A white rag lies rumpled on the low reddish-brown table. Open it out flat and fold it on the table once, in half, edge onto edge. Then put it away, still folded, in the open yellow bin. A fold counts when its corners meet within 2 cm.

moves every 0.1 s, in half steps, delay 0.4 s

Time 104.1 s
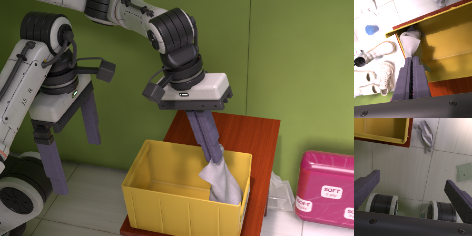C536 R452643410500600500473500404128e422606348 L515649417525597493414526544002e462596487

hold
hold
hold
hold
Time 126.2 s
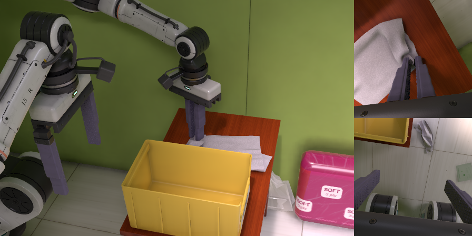C536 R452643410500600500473500404128e422606348 L507689484500600500426500567011e445603524

L505460502500492500500e503478510
L507460501499484498508
L512466500498470496500
L517472502497460495500
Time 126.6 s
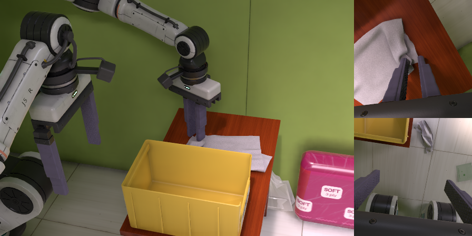C536 R452643410500600500473500404128e422606348 L507688484500600500426500567020e445603525

L517478502497460495500
L514484501498468496500
L509492500499484498500
L502498499500496500500
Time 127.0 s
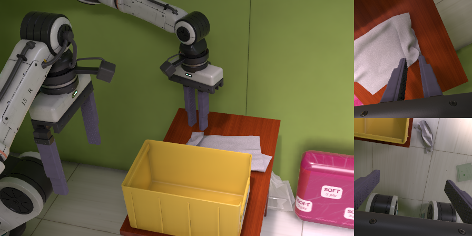C536 R452643410500600500473500404128e422606348 L508679484502600499417502556028e446599527

L500500500
hold
L503500501500498500500
L512502500497480499500
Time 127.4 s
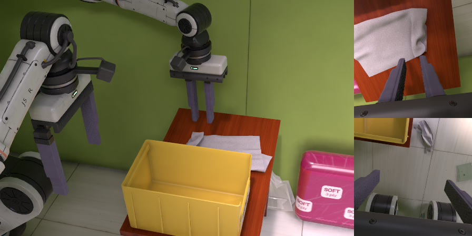C536 R452643410500600500473500404128e422606348 L511676485505600498407505536028e446599527

L522506499495462498504
L534508500492446498500
L541508500489434497500
L543510499488428495500
L543510499488428495503
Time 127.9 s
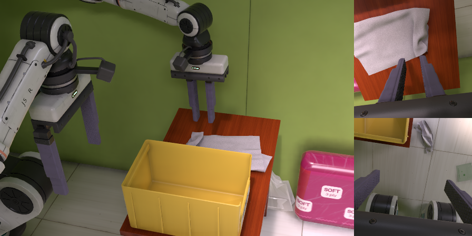C536 R452643410500600500473500404128e422606348 L512676485505600498406505533028e446599526

L543510499489430497500
L543510499489430497500
L543510499489428497500e512502475
L544510501488428495505
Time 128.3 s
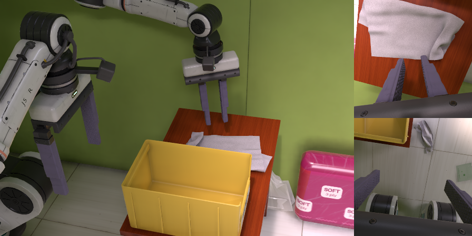C536 R452643410500600500473500404128e422606348 L521678485509599494402508482032e448601522

L546508500488428495500
L543510499489430497500
L543510499489432497500
L538514499489436497500
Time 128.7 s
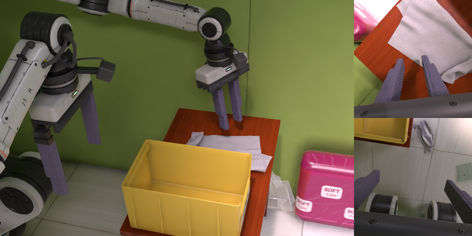C536 R452643410500600500473500404128e422606348 L530680485515599492426506433035e450603516

L525528500494456497500
L513540499499478498500
L505534502
L503518501499500498487
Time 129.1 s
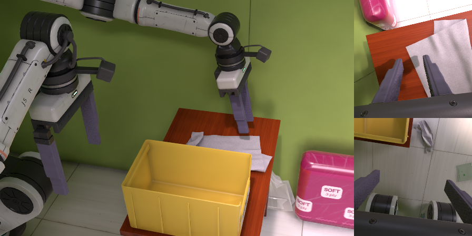C536 R452643410500600500473500404128e422606348 L540682484521597493472500404040e454604508

L501508502
hold
hold
hold
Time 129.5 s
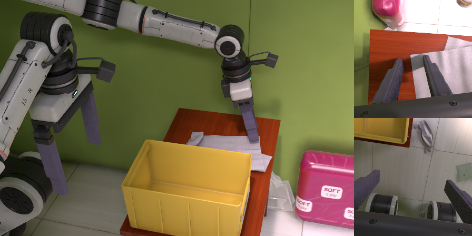C536 R452643410500600500473500404128e422606348 L544689484523597495493497400040e456605499

hold
L500500500500500500487
hold
L500502500500500500493
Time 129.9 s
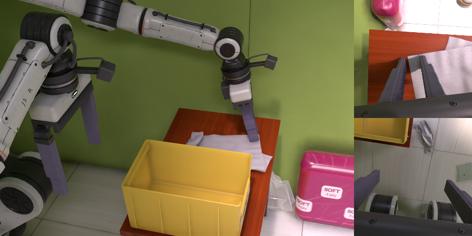C536 R452643410500600500473500404128e422606348 L544690484524597495493496400027e456605499

L500502500500500500493
L500502500500500500495
hold
hold
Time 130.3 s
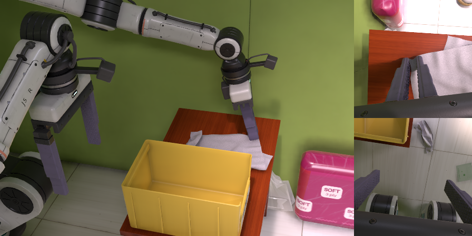C536 R452643410500600500473500404128e422606348 L544690484524597495493496400014e456605499

hold
hold
L500498500
L500494500
L500494500
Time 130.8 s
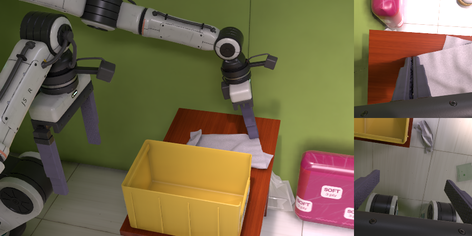C536 R452643410500600500473500404128e422606348 L544690484524597494493496400002e456605499

hold
hold
hold
L498492496502500499500
L497482490503502501500
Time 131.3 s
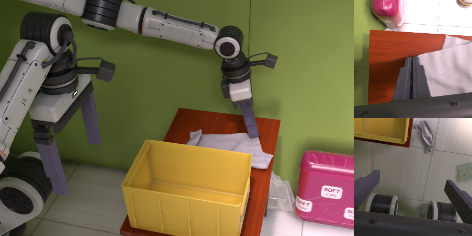C536 R452643410500600500473500404128e422606348 L544689484524597495493496400002e456605500

L494470485503504501500
L492460477503506501500
L487454473504508500500
L488452466503508501500
L486454462501510502500e501486513
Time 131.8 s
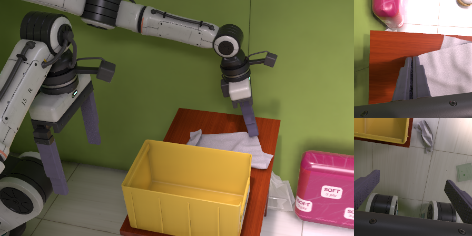C536 R452643410500600500473500404128e422606348 L544687484524597495492497400002e455605501

L484456459500512500500e502486512
L483458457500514500500
L484464454500516500500
L486474450500516500500
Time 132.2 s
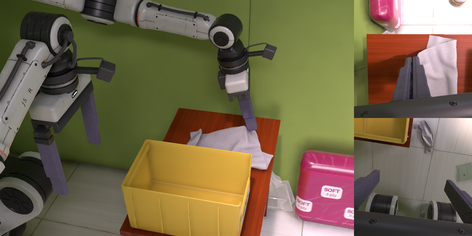C536 R452643410500600500473500404128e422606348 L542679478525597497488500401002e455604506

L487482452499514498500
L491488464499512498500
L495494478499508498500
L498498488498504501500
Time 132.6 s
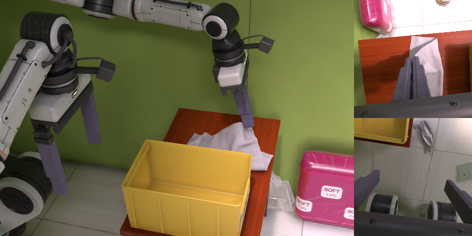C536 R452643410500600500473500404128e422606348 L538668468524597495477500403002e455601507

hold
hold
hold
hold
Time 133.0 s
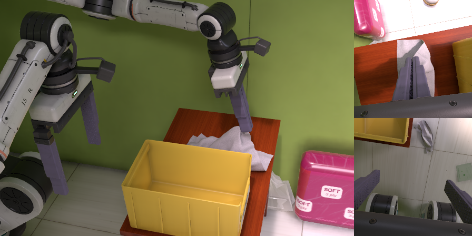C536 R452643410500600500473500404128e422606348 L536665460525596492468500405002e456601506

L500500488493504499500
L501504477485508501500
L500510466477512504500
L500516459472512504500
L506524465472508504500
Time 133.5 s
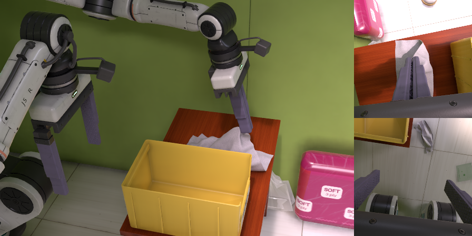C536 R452643410500600500473500404128e422606348 L536665459524597491468500405002e456601505

L512530475474506503500
L509528484480504502500
L508522489488502500500
L503512494493500499500
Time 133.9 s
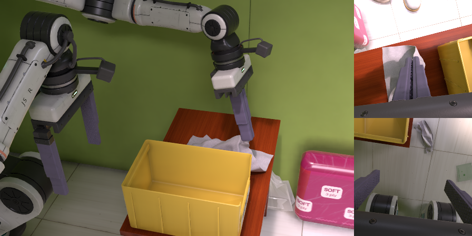C536 R452643410500600500473500404128e422606348 L536667452521594474461484409001e455604505

L502504499
hold
hold
hold
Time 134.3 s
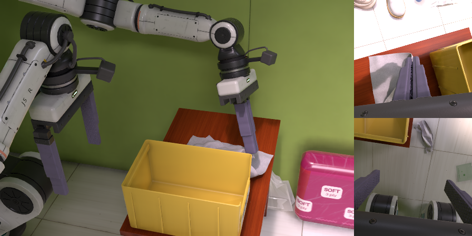C536 R452643410500600500473500404128e422606348 L538673448518590460458470414001e455606501

L505502509505500497500
L512504518510500492500
L519508526512500489500
L523514533516498487500
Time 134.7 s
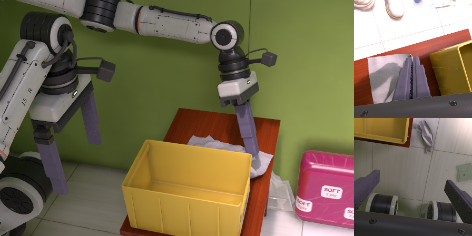C536 R452643410500600500473500404128e422606348 L538674448518589459459469414001e455606501

L523520533514498488500
L520526532512500489500
L518530529512500489500
L519530526510500490500
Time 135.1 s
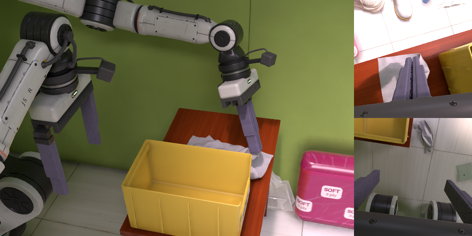C536 R452643410500600500473500404128e422606348 L540675452523591464457476413001e455606501

L514524522508500493500
L509518516506500494500
L505510509
hold
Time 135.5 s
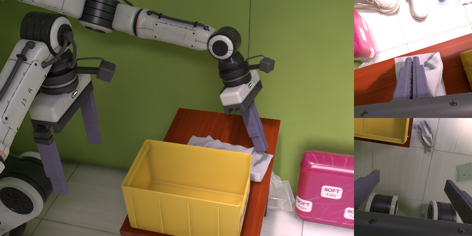C536 R452643410500600500473500404128e422606348 L546681459532591474456490411001e454607502

hold
hold
L506502506504500498500
L512506514505500497500
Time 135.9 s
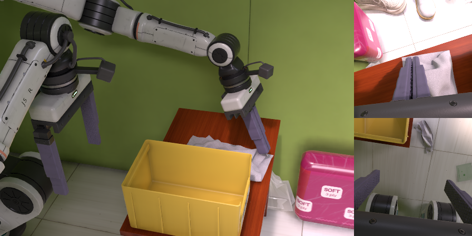C536 R452643410500600500473500404128e422606348 L547684462535591478456495410001e454608501

L514512517504500495500
L514514517506500494500
L509514513
L507510508502500499514
L505506504500498500509
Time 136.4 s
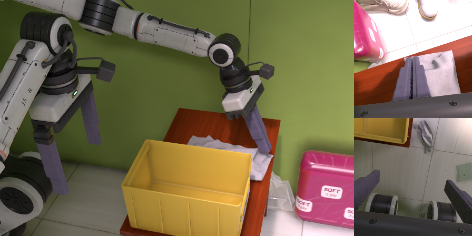C536 R452643410500600500473500404128e422606348 L549685464536591479456497410001e454608500

hold
hold
L499500498500500500505
hold
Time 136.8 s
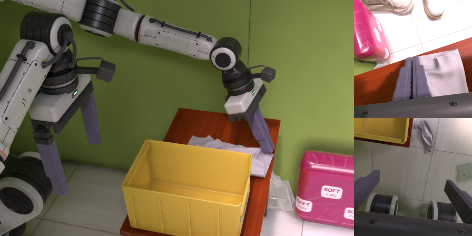C536 R452643410500600500473500404128e422606348 L551687467538591482456500410001e455608497

hold
hold
L498496501
L497484504
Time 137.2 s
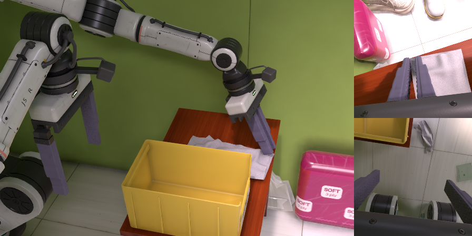C536 R452643410500600500473500404128e422606348 L551688467538591482457500410010e455608497

L496470505
L490456508500502500500e495488544
L482450512501508502509
L463456525505520509500
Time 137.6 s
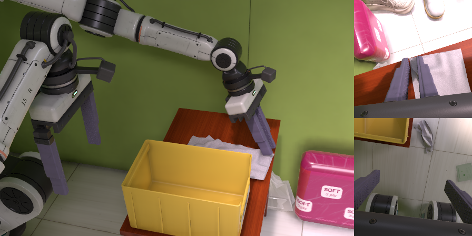C536 R452643410500600500473500404128e422606348 L551688466538591482457500410015e455608497

L446466534510532515515
L436474542512540518500
L435478543513542520500
L442486536514544517500
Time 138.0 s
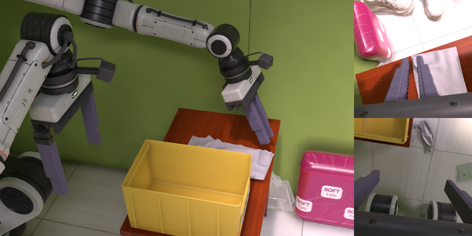C536 R452643410500600500473500404128e422606348 L549679468537591482454501411015e453606506

L450494530514546513505
L456502524516546512500
L459504520515544510500
L466504517512538509500
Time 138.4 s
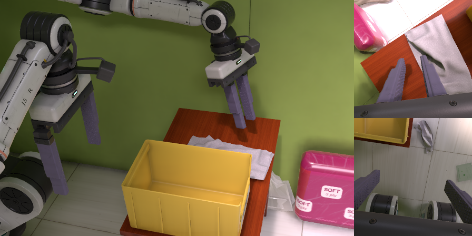C536 R452643410500600500473500404128e422606348 L536672477521596482432501427030e451602516

L472504515508528507500
L485502506505516504500
hold
L500500500
